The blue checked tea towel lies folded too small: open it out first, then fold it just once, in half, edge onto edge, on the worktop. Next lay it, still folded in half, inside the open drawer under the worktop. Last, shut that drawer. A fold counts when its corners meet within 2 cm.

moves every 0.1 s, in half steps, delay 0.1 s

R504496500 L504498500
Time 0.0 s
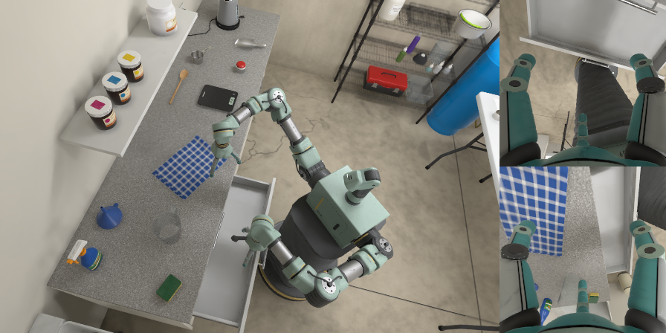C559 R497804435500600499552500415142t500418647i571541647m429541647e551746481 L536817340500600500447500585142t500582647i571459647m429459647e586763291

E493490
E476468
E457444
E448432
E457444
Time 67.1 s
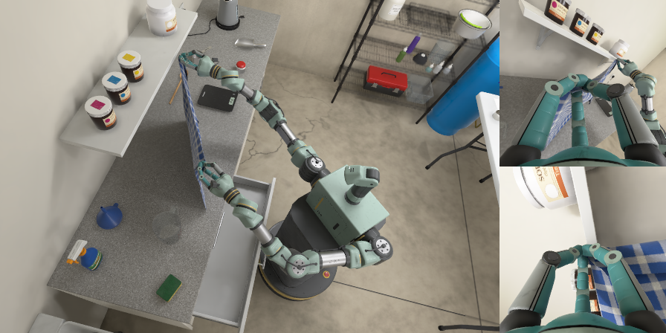C559 R449746535410496543467572439000t500494647i506502646m492505648e556793504 L480752399432498573538414533003t500507646i509506645m507492645e570785317

R497494495 L489446488505500505500
R497494497499496502500 L491454490505500505500
L493462489
L498474492
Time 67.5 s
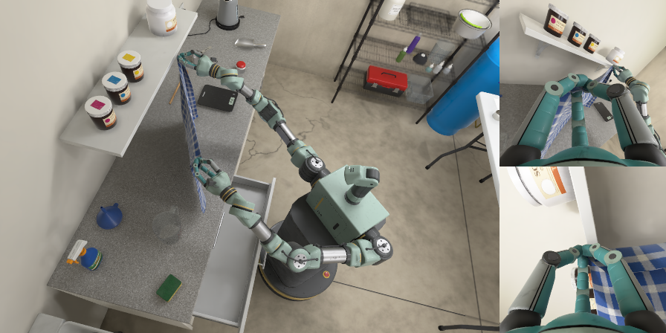C559 R447745535409497541469571437000t500494647i506502646m492505648e555793504 L477743397432495573540414531003t500507646i509506645m507492645e570780322

L503484495
R504496499
hold
hold
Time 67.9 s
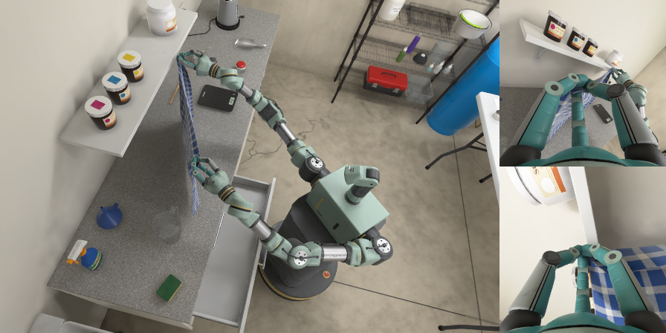C559 R447745535408496540469571436000t500494647i506502646m492505648e555793504 L475740396432494573540414530003t500507646i509506645m507492645e571778324

hold
hold
hold
hold
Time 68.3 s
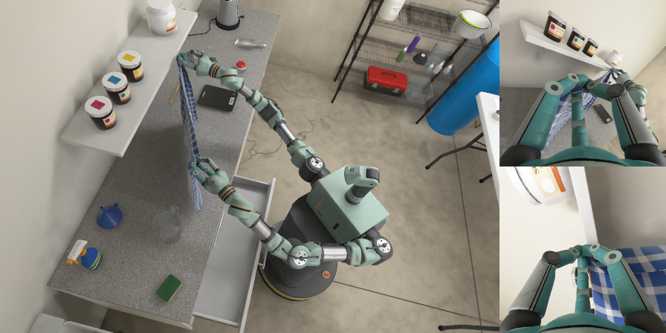C559 R447745535408496540469571437000t500494647i506502646m492505648e555793504 L475740396432494573540414530003t500507646i509506645m507492645e571778324

hold
hold
hold
hold
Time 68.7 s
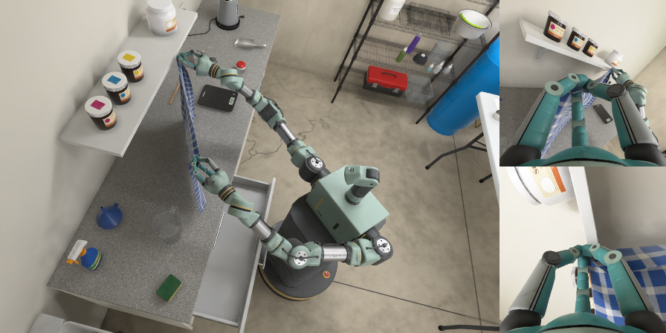C559 R447745535408496540469571437000t500494647i506502646m492505648e555793504 L476740396432494573540414530003t500507646i509506645m507492645e571778324

hold
hold
hold
hold
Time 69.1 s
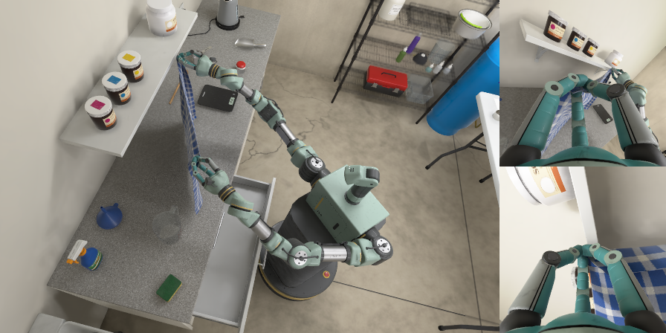C559 R447745535408496540469571437000t500494647i506502646m492505648e555793504 L475740396432494573540414530003t500507646i509506645m507492645e571778324

hold
hold
hold
hold
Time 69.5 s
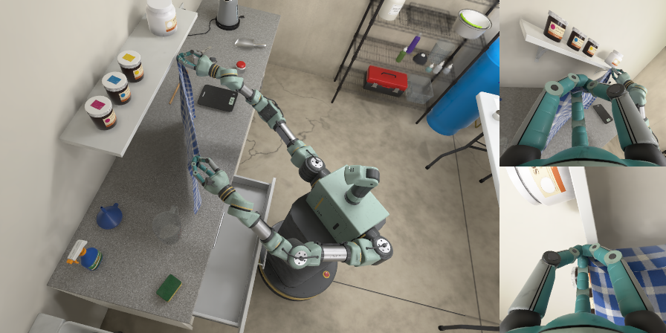C559 R447745535408496540469571437000t500494647i506502646m492505648e555793504 L475740396432494573540414530003t500507646i509506645m507492645e571778324

hold
hold
hold
hold
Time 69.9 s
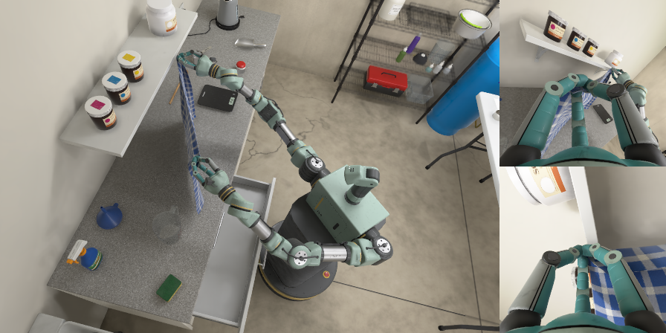C559 R447745535408496540469571437000t500494647i506502646m492505648e555793504 L475740396432494573540414530003t500507646i509506645m507492645e571778324

hold
hold
hold
hold
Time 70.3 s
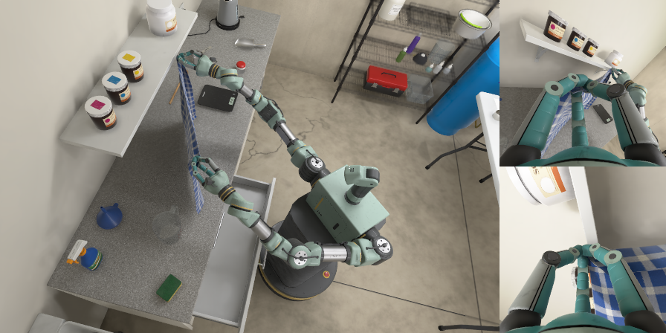C559 R447745535408496540469571437000t500494647i506502646m492505648e555793504 L475740396432494573540414530003t500507646i509506645m507492645e571778324

hold
hold
hold
R521512501500504498500 L514516499498500499500
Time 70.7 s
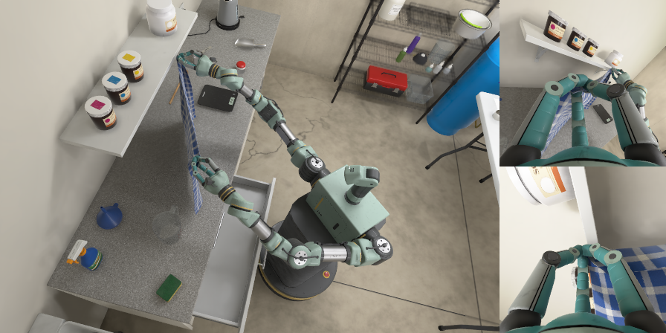C559 R447745535408496540469571437000t500494647i506502646m492505648e555793504 L475740396432494573540414530003t500507646i509506645m507492645e571778324

R537528501501508494500 L522538499495500497500
R559540505500512490500 L533556500493500496500
R569542506501514487500 L541558501493500496500
R578542508501516485500e554516528 L548558503492500494500
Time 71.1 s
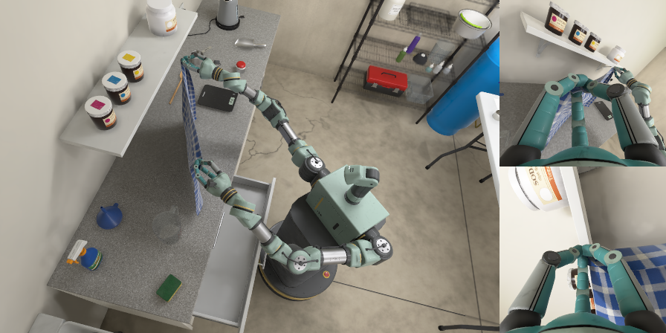C559 R453750535410499544469572438000t500494647i506502646m492505648e560794507 L478747396432497573539414533003t500507646i509506645m507492645e571781320

R582542509500518484500e551516525 L550558505492500494500
R586540508497518480500e548514522 L551554507493500496500
R591536509497518480500e550510519 L551550507493500497500
R590536508497516478500 L553546508491498498500
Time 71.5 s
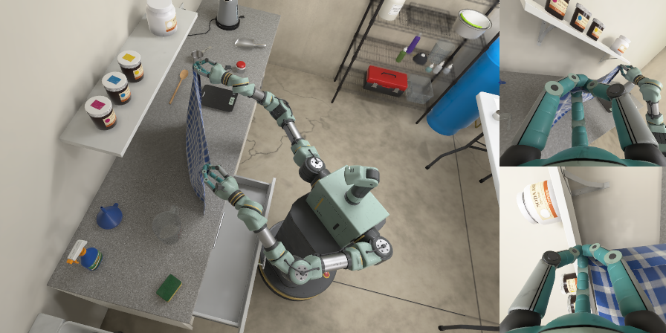C559 R466758537415507553470575441000t500494647i506502646m491505648e570797511 L485757397431502573536414536003t500507646i509506645m507492645e572786311

R590540508497516478500 L553548508
R588548506495516479500 L551550508491498498500
R588556506495516479500 L547556507493500497500
R585564503493516479500 L543558508493500497500
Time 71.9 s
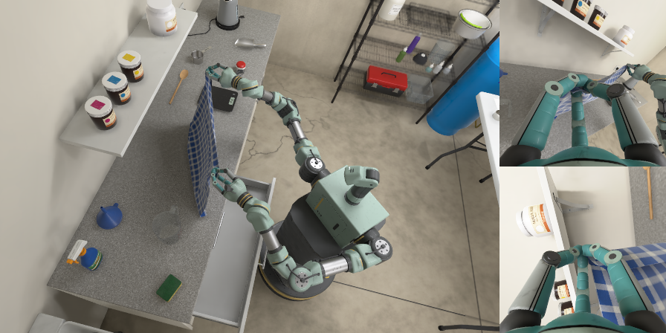C559 R481766538422518560473577442000t500494647i506502646m491505647e580798515 L493765398430506572535415541003t500507646i509506645m507492645e573791305

R581570502493514481500 L539560509493500497500
R578572500493514481500 L537560510493500497500
R576574501493514481500e552520504 L535560508493500497500
R574572499493514481500e546518504 L535560508493500497500
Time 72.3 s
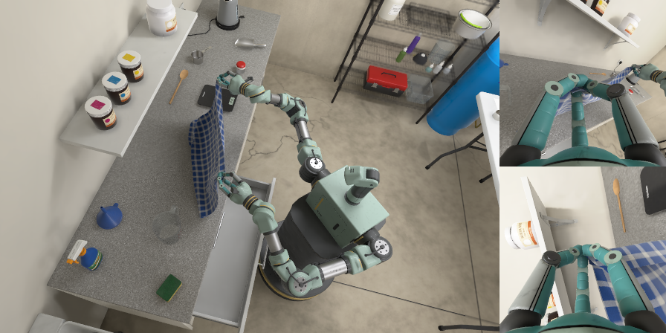C559 R494778539430528565477578442000t500494647i506502646m492505647e592798517 L499776400430510571533417544003t500507646i509506645m507492645e574797303

R569570498492512481500e544516502 L532556507493500497500
R564562499492512483500e544504502 L530552507
R555552499493510487500e539502501 L526542504496500499500
R537532500496506491500e523504501 L519526504
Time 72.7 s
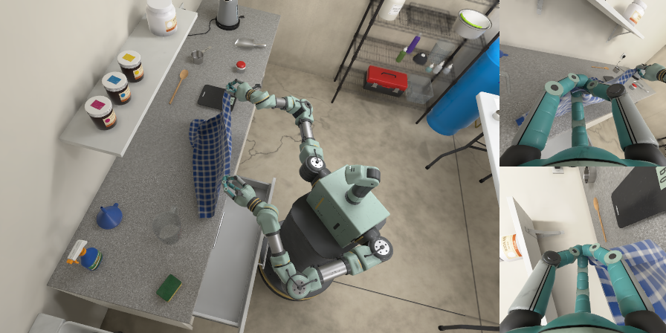C559 R505790539438538569481578440000t500494647i506502646m492505647e600801517 L504786401430513571532418547003t500507646i509506645m507492644e574803301

R520514499e510500500
hold
L502498500
hold
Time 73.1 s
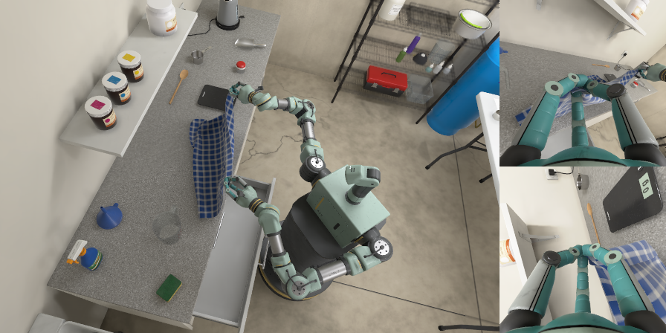C559 R508794539440541569482577439000t500494647i506502646m492505647e604801517 L506788402431514571532418547003t500507646i509506645m507492644e575806301

hold
hold
hold
hold
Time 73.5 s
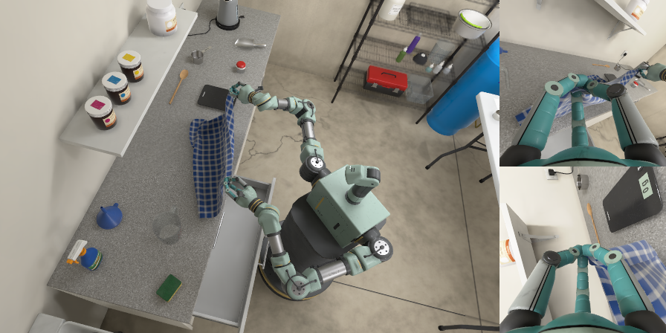C559 R509794539440541569482577439000t500494647i506502646m492505647e604801517 L505789402431514571532418547003t500507646i509506645m507492644e575806301

hold
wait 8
R516516500504498491500 L508504500498500499500
R531534499508494480500 L513514501495502497500
R545556500513490466500e541502499 L519522504493504497500
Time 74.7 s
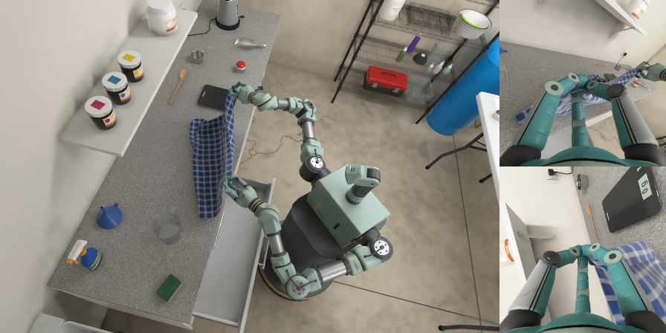C559 R509795539441541569484578440000t500494647i506502646m492505647e604801517 L506789402431514571532418548003t500507646i509506645m507492644e575806301

R553564500514488462500 L521526503493504497500
R556570501515488458500 L522528505493504497500
R556572501515488458500 L522530505493504496500
R555574499515488458500e544494494 L522530505493504496500
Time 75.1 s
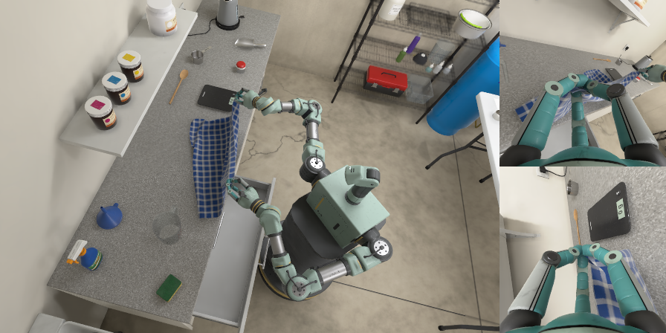C559 R518806539446548569506584446000t500494647i506501646m492505647e612801517 L509794403432518571532420550003t500507646i509506645m507492644e575807300

R557576499513490460500e544498494 L522532505493504496500
R559574498511492460500e542504494 L522530505491504498500
R559576498510492463500e537506493 L522532505491504498500
R557574497509494467500 L522530505491504498500
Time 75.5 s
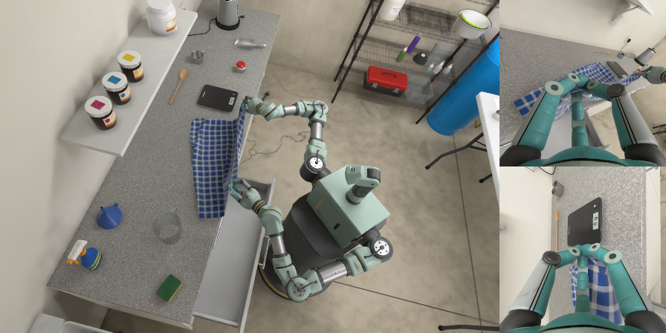C559 R527820539454554570529584454000t500494647i506502646m492505648e620800516 L512800404435523572531421553003t500507646i509506645m507492644e576807299

R557576497507496470500 L520530506491504496500
R558576494506500474500e529508493 L522528505491504498500
R559576496505500476500e527512492 L522528505489502498500
R558576494505502478500e523518493 L522530505489502498500
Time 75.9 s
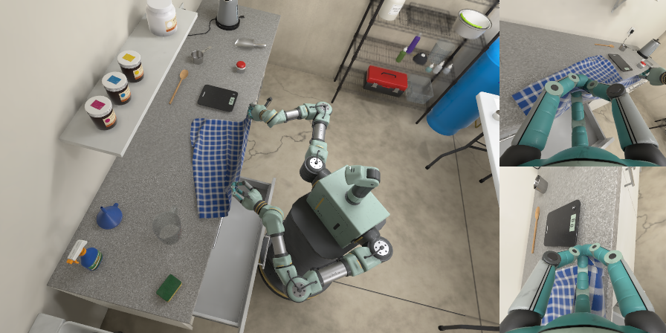C559 R536833539463558572544580458000t500494647i506501646m492505648e626800514 L515805405437528572531424557003t500507646i509506645m507492644e576808299

R556574495505502478500e519516493 L522530505491502498500
R552568496504502481500e515508494 L519526504491504498500
R546560495502502483500e512494497 L517522502
R538550497503502485500e500472502 L515518501494502499500
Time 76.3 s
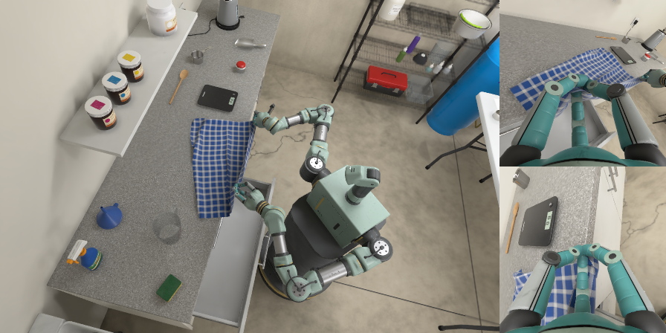C559 R545845538470561574553575460000t500494647i506501646m491504648e630803513 L518811406438532572531426560003t500507646i509506645m507492644e576808299

R533540499503502487500e495460505 L513514501
R522526499502500491500e491466504 L508508500496500501500
hold
hold
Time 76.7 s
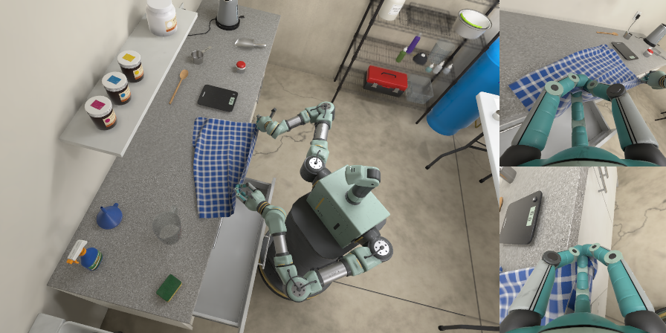C559 R550852537475561575558572461000t500494647i506501646m491504648e631798513 L519814406438534571532428562003t500507646i509506645m508492644e576809299

hold
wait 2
R513502503500510502500e486488503
R525510502503522503500e473480508
R535516502503530505500e463466511
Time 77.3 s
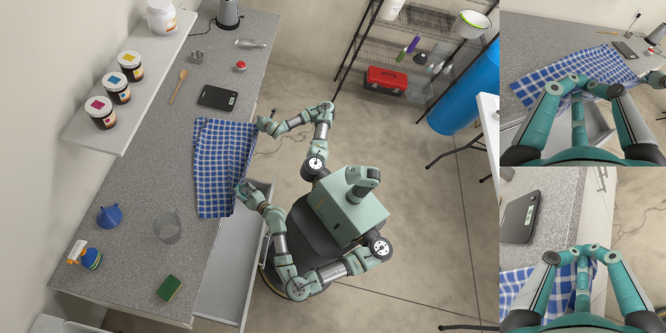C559 R551853537475562575557571460000t500494647i506501646m491504647e630797513 L519814406438534571532428562003t500507646i509506645m508492644e576809299

R540520503503532505500e459468510
R540520503503532505500e453466509
R540520505503532505500e455468509
R528512504503524503500e461476507 L503494495500500500500
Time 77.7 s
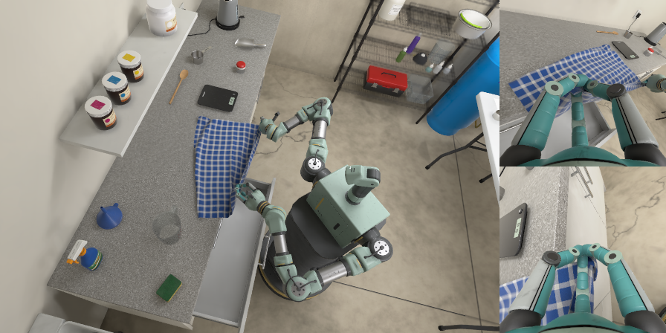C559 R557856537486560579548574452000t500494647i506501646m491504647e625792515 L519814407438534571532428562003t500507646i509506645m508492644e576809299

Re474488504
R507500503 Lm523526470
hold
hold
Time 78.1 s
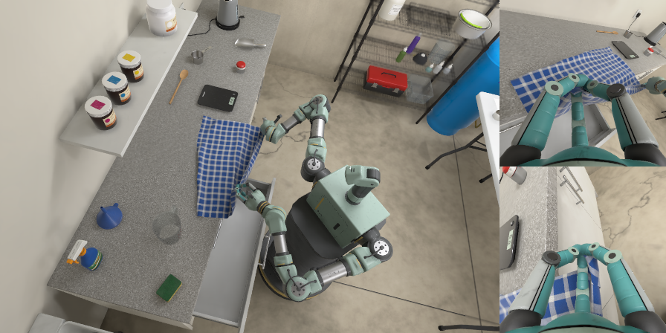C559 R560858537493559580542575448000t500493648i507500645m492504646e621789515 L520814407439534571532428562003t500507646i509506645m508492644e576808299

Rm534481470
hold
hold
R505492503t500527480i470487474m531482473
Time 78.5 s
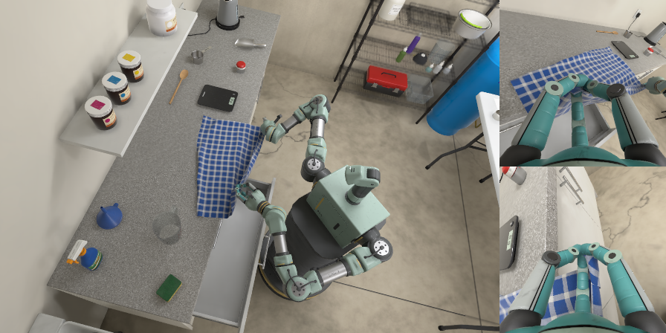C559 R560858537493559580542575448000t500493648i507500645m493504646e621789515 L520814407439534571532428562003t500507646i509506645m508492644e576808299

R505486505502500501500t500508492i487496489m514492488
R505480505t500483499i511510499m490506498
R500472502500498502500t500477500i522516501m478512501
R487446499499490504500t500479501i524518503m475514503e523478493
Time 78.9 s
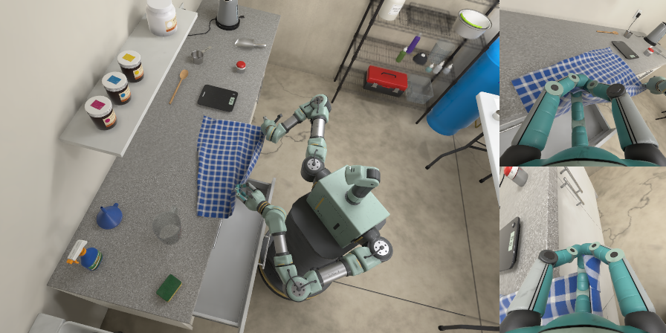C559 R561857538493559581541575449001t500490645i508500643m493504643e621788515 L519814406438534571532428562003t500507646i509506645m508492644e576808299

R472418494496480507500t500487500i516511502m484510502e540468486
R459392491495470512500i505505501m494504501e553460479
R450384487493466512500i500501500e555458479
R434394472491460512500m501499500e535468483
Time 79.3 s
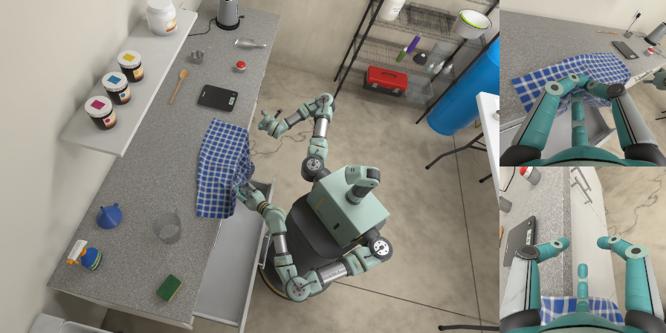C559 R556846537485560578543575451051t500468647i530517646m471517646e627783513 L519814406438534571532428562003t500507646i509506645m508492644e576808298

R421412459490458511500m501499500e506480492
R409432443490456509500e486492503
R408450440491458506500e469498509
R434468454495468503500e473504508 L502498500
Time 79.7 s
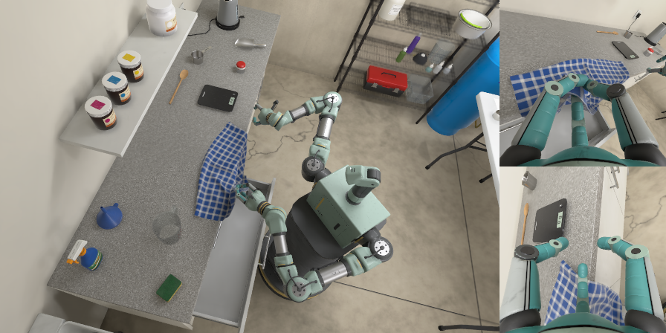C559 R543830531464563569550575457051t500467647i529517646m471517647e631778511 L520814406438534571532428562003t500507646i509506645m508492644e576808298

R465482475
R492492492
hold
hold
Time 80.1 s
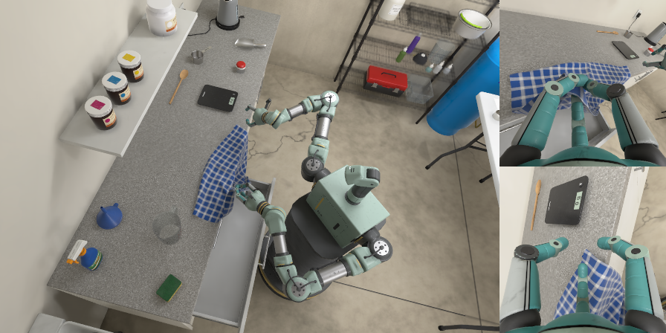C559 R534827525454564561554575462051t500467647i529517646m471517647e627778512 L519814406439534571532428562003t500507646i509506645m508492644e576808298

R504498499
hold
hold
R504498499
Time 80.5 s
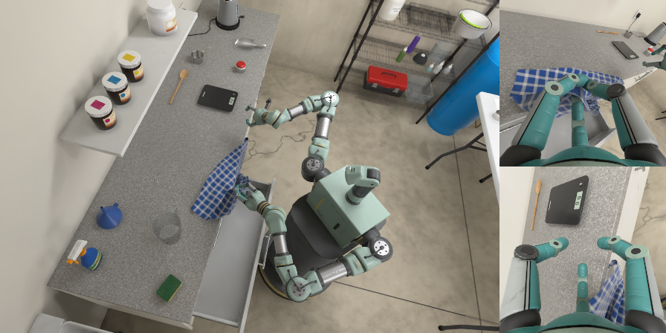C559 R534827525454564561554575462051t500467647i529517646m471517647e627778512 L519814406439534571532428562003t500507646i509506645m508492644e576808298

hold
hold
R502498500
R490492492498496500500
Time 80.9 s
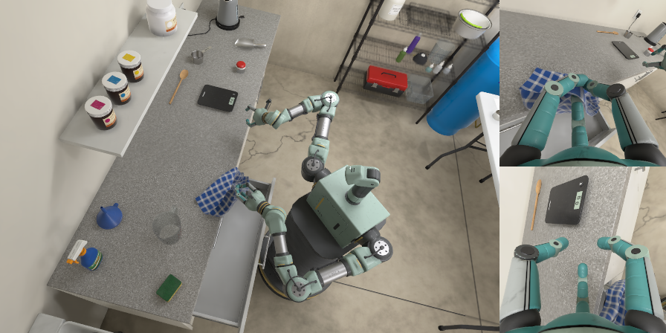C559 R534827525454564561554575462051t500467647i529517646m471517647e627778512 L519814406439534571532428562003t500507646i509506645m508492644e576808298

R458482471496482501500
R426468448492468502500e456504512
R406462434490458502500e444510515
R399460429491454504500e438516515
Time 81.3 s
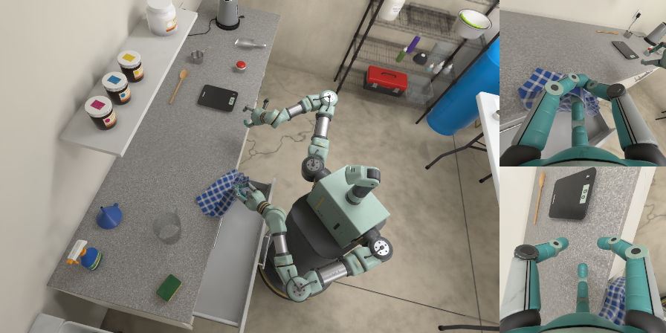C559 R529825522449565557557575465050t500467647i529517646m471516647e624777513 L519814406438534571532428562003t500507646i509506645m508492644e576808298

R399460429491454504500e433514514
R402468424491456504500e427518513
R408486417491458504500e420522511
R417510409492462502500e416528510
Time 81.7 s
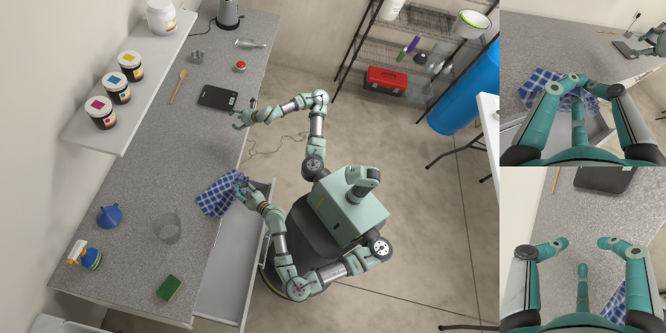C559 R511819509436567538563574477050t500467647i529517646m471516647e614779515 L519814406439534571532428562003t500507646i509506645m508492644e576808298

R428534402494466501500e413530506
R435548400496470499500e410530503
R441556399496470499500e411530498
R443558398496472499500e408532495
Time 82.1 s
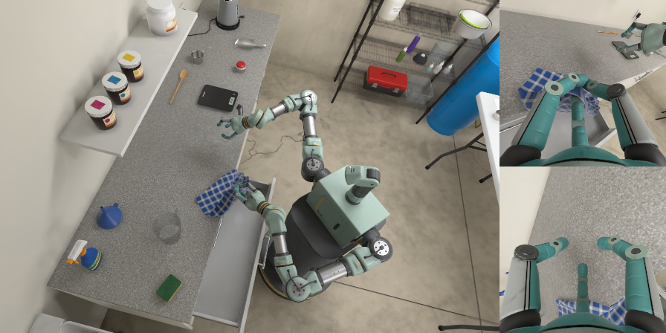C559 R496825491429568520567573488050t500467647i529517646m471516647e596785516 L519814406439534571532428562003t500507646i509506645m508492644e576808298

R443556398496472501500e407530489
R441556399496472501500e404528484
R441558399496472499500e405530481
R441558399496472499500
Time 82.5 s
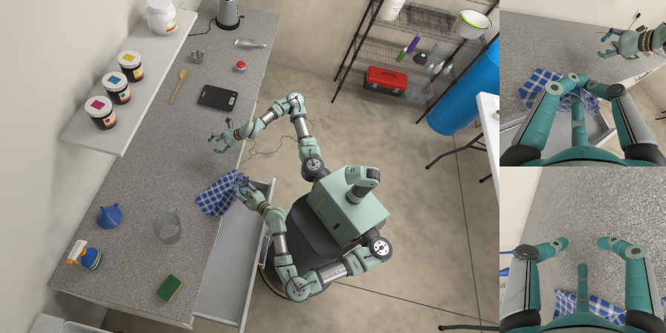C559 R486834476428568508568573497050t500467647i529517646m471516647e585789515 L519814406438534571532428562003t500507646i509506645m508492644e576808298

R441556399496472499500
R448550411496474499500
R467532440
hold
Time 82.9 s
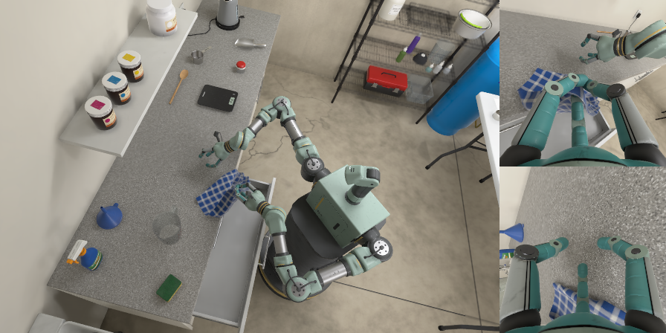C559 R476844459428569495569572506050t500467647i529517646m471516647e569793511 L519814406439534571532428562003t500507646i509506645m508492644e576808298

hold
hold
hold
hold
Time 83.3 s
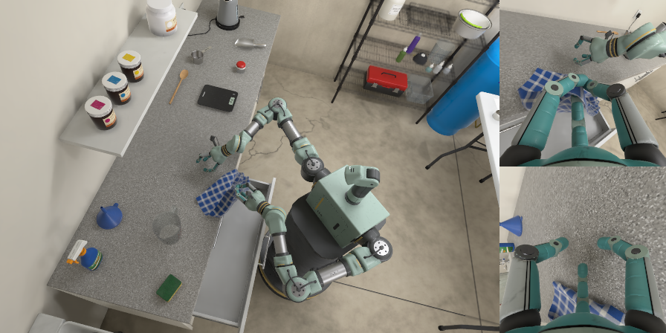C559 R474846456429569492569572508050t500467647i529517646m471516647e566793510 L519814406439534571532428562003t500507646i509506645m508492644e576808298

hold
hold
R502494500
hold
hold
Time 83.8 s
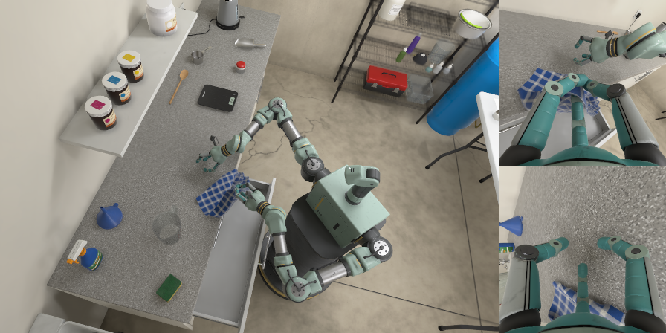C559 R474846456429569492569572508050t500467647i529517646m471516647e566793510 L519814406439534571532428562003t500507646i509506645m508492644e576808298

hold
R518484514491492506500t500497500i502501500m497502500 L502466500507500503500
R532472530482482512500t500494500i505503500m495503500 L498436500512502505500
R545460545475476516500 L496404501518504508500
R550456546474474519500e610478530 L499392502519504510500
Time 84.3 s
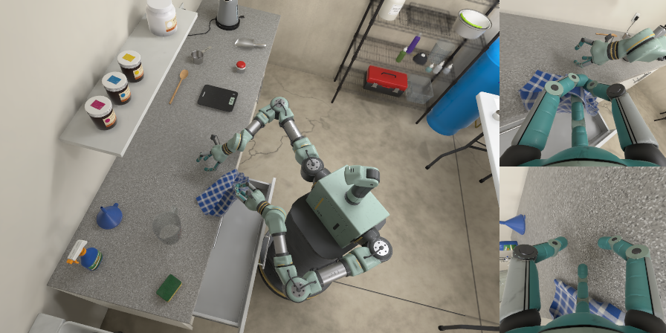C559 R475844457427567487567574507056t500464647i531518646m469518647e571792512 L519810406438532572532427560003t500507646i509506645m508492644e576808298

R547458540475474516500e598472522 L498394500521504510500
R543464533475476514500e577456511 L496404499519502510500
R532464531478482513500e554454504 L493416497516502508500
R522472532484490512500e542494504 L498436499514502507500t500473481
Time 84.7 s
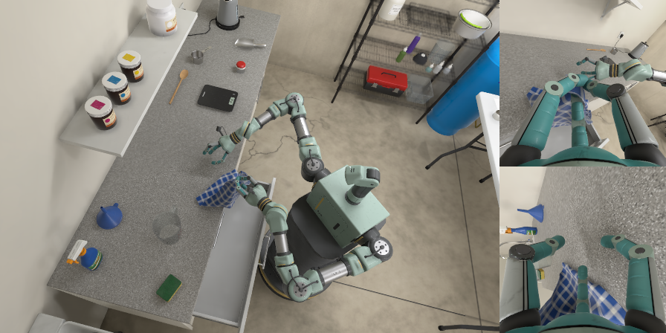C559 R483838464425557466559580505062t500461647i534520646m466519647e588788516 L518793407439521576537423551003t500507646i509506645m508492644e575804298

R516478523490492509500e542546511 L500450500
R516486508491490506500e533592511 L502462501507502504500
R518486506491490504500e530618505 L500464502507500504500
R518486506491490504500e526642498 L502466500507500504500
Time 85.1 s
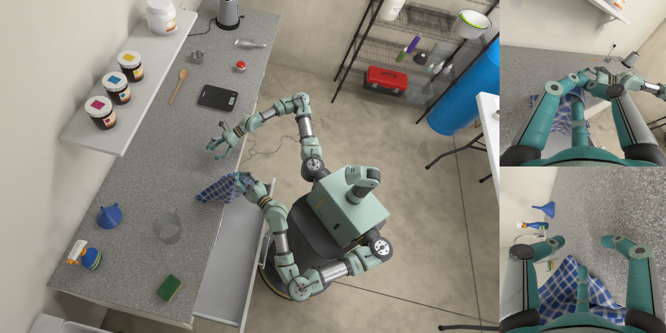C559 R486834468424550458554584502062t500461647i534520646m466519647e596790517 L517783407439514578540421546003t500506646i509506645m508492644e575801299

R515488505491490504500e515660486 L502464500507500504500
R517490502490488502500e499670471 L501456498507502504500
R521490501486486503500e486672456 L500448500509502504500
R525486502482484504500e477658448 L498436499514502505500
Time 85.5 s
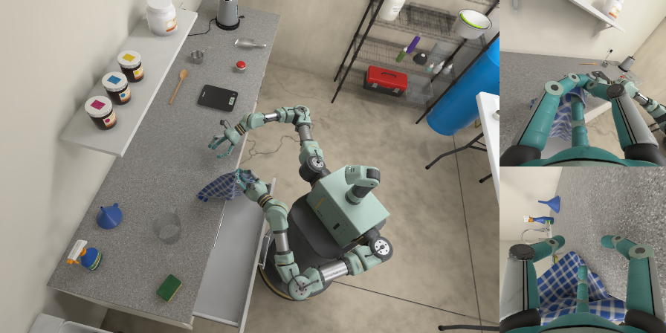C559 R489832469426546451552585500062t500461647i534520646m466519647e600815516 L517778407439510579542420543003t500506646i509506645m508492644e575800300

R530486503479480505500e470636443 L496422499516502507500
R533484502476476504500e464612445 L496408499516502508500
R537484501472472503500e463590447 L495394495516502508500
R541482501470470503500e464570453 L495388495516504508500
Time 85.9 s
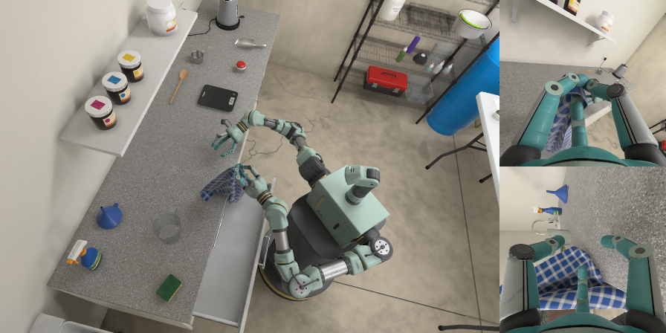C559 R493830469431538438551586496062t500461647i534520646m466519647e597840507 L515766407440502580545418536003t500506646i509506645m508492644e574797301

R544482502470470503500e470550462 L494386493516502508500
R544482502470470505500e475536471 L492384494516502508500
R538484503474474504500e481522482 L494384491518502508500
R525488502482482504500e488512491 L492384492518502506500
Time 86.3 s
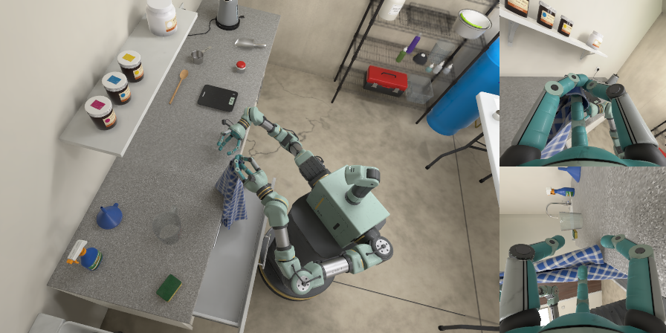C559 R500827469442524422550586490062t500461647i534520646m466519647e592850500 L514747406441492580549417528003t500506646i509506645m508492644e573789304

Re491504496 L494386491516502508500
R506494499 L494390493516502507500
L494396493514502507500
L494404493514502507500
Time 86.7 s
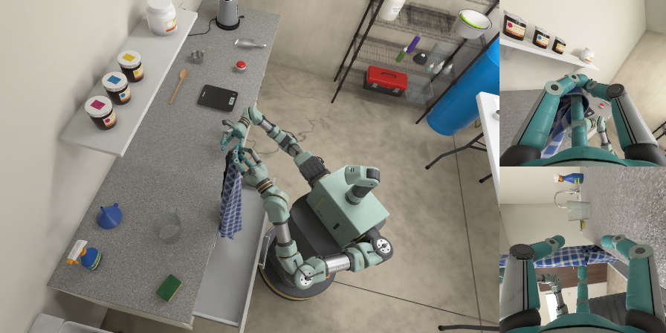C559 R503826469448517416550586487062t500461647i534520646m466519647e591852498 L512729405443482580553417519003t500506646i509506645m508492644e574780308

L494412493514502505500
L497420495512502505500
L499428496511500504500
L499434496510500506500
